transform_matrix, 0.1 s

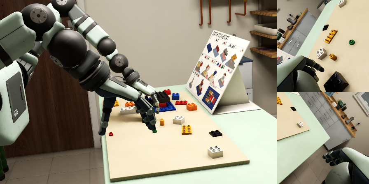R 464 -372 213, 0 0 -100, 98 21 0, 81, tips 13 -10 103, 18 89 104, 3 89 105, -11 90 102. L 522 205 52, 0 0 -100, -96 27 0, 39, tips 13 -4 104, 13 -75 105, 5 -37 62, -8 -34 55. Base. Camera 496 -1109 490, 0 96 -27, 100 -2 -8
right matrix: -0.208 0.978 -0.003 0.464 0.978 0.208 0.002 -0.372 0.002 -0.002 -1.000 0.213; gripper: 0.081; thumb: 0.013 -0.010 0.103; index: 0.018 0.089 0.104; middle: 0.003 0.089 0.105; ring: -0.011 0.090 0.102
left matrix: -0.273 -0.962 -0.001 0.522 -0.962 0.273 -0.004 0.205 0.004 0.000 -1.000 0.052; gripper: 0.039; thumb: 0.013 -0.004 0.104; index: 0.013 -0.075 0.105; middle: 0.005 -0.037 0.062; ring: -0.008 -0.034 0.055
base: 0.000 0.000 0.000

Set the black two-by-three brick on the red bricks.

right matrix: -0.208 0.978 -0.002 0.463 0.978 0.208 0.002 -0.372 0.003 -0.002 -1.000 0.213
left matrix: -0.270 -0.963 0.000 0.522 -0.963 0.270 -0.006 0.206 0.005 -0.002 -1.000 0.046; gripper: 0.036; thumb: 0.013 -0.008 0.104; index: 0.013 -0.072 0.105
